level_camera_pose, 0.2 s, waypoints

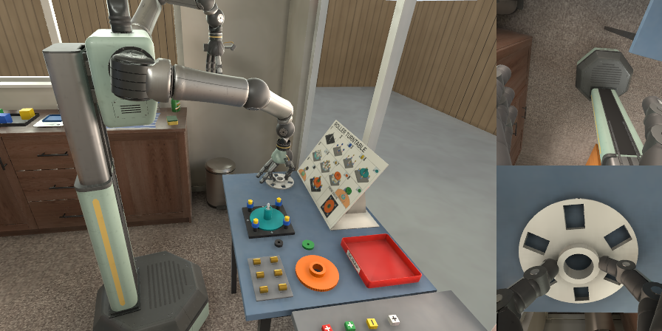R 168 671 1110, 0 100 0, -97 0 -26, 39, tips 0 -30 144, 23 95 136, 0 26 146, -23 97 134. L -139 281 1368, 0 100 0, 34 0 -94, 126, tips 0 76 145, 23 -74 147, 0 -74 147, -23 -74 147. Base. Camera 696, 2 48 88, 100 -4 0
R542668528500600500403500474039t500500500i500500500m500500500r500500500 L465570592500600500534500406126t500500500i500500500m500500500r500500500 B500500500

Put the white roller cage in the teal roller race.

R540662521500600500403499475024t500514497i500494504m500481495r500493505
